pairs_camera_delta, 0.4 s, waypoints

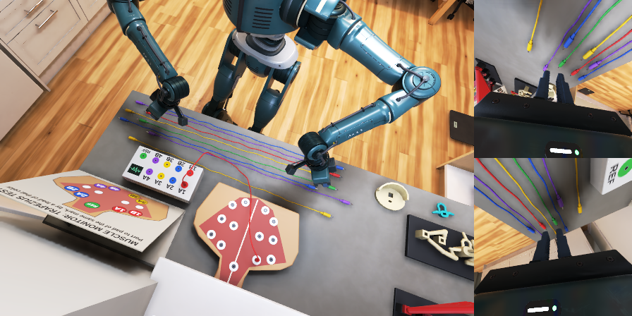R -292 -162 861, -55 18 81, -50 71 -50, 15. L 296 77 802, 44 53 73, 10 -83 54, 15. Base. Camera 1632, 6 -39 -92

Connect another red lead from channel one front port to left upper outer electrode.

R: position x=-29 y=-27 z=+79 rotation rx=+16.1 ry=-16.4 rz=-2.4 | L: position x=+55 y=-37 z=+84 rotation rx=+4.0 ry=+23.4 rz=+2.3 | base forward=+0 left=+0 turn_left=+0.0
